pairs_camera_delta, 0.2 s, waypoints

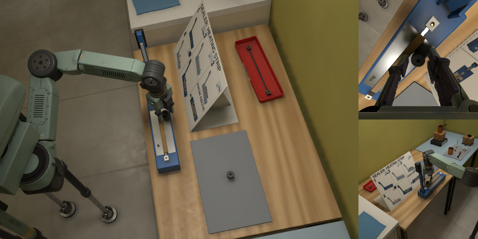R -56 -28 1487, 12 49 86, 62 -71 32, 38. Base. Camera 1351, -12 -49 -86

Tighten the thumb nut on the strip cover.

position x=+0 y=+0 z=+0 rotation rx=-1.4 ry=-5.9 rz=-10.3
